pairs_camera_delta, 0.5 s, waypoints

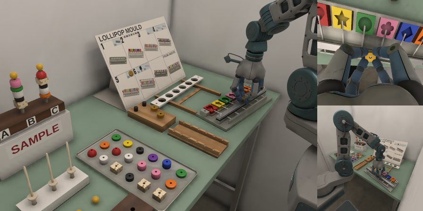R 335 -32 1089, -4 85 52, 98 -6 18, 19, tips 0 -18 157, 20 0 157, 0 20 158, -19 0 157. Base. Camera 1434, 4 -85 -52

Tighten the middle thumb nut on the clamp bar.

position x=+1 y=+0 z=+0 rotation rx=-0.5 ry=+7.7 rz=+4.7 grip=-15 thumb thumb_x=+0 thumb_y=+13 thumb_z=-7 index index_x=-17 index_y=+0 index_z=-9 middle middle_x=+0 middle_y=-20 middle_z=-11 ring ring_x=+19 ring_y=+0 ring_z=-10 | base forward=+0 left=+0 turn_left=+0.0
